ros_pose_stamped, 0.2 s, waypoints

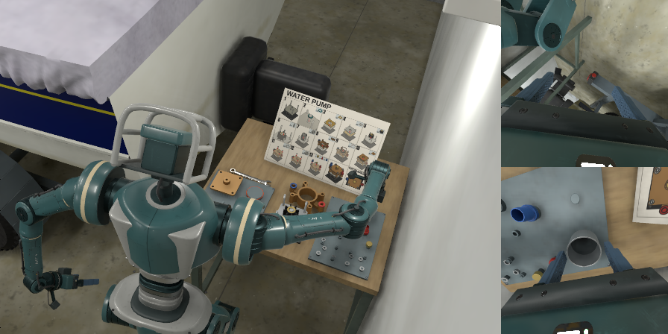R 501 -554 853, 0 0 -100, 99 -11 0, 71. L 83 390 557, 61 -46 -64, 18 87 -46, 110. Base. Camera -761 -391 2283, 67 15 -72, 27 -96 6
right_pose: {position: {x: 0.5010, y: -0.5542, z: 0.8530}, orientation: {x: 0.744, y: 0.668, z: 0.001, w: 0.001}}
right_gripper: {position: 0.0710}
left_pose: {position: {x: 0.0825, y: 0.3904, z: 0.5568}, orientation: {x: 0.003, y: 0.907, z: -0.253, w: 0.337}}
left_gripper: {position: 0.1100}
base: {forward: 0.0000, left: 0.0000, turn_left: 0.000}

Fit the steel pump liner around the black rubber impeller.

right_pose: {position: {x: 0.5002, y: -0.5537, z: 0.8440}, orientation: {x: 0.744, y: 0.668, z: 0.001, w: 0.002}}
left_pose: {position: {x: 0.0825, y: 0.3904, z: 0.5568}, orientation: {x: 0.003, y: 0.907, z: -0.253, w: 0.338}}
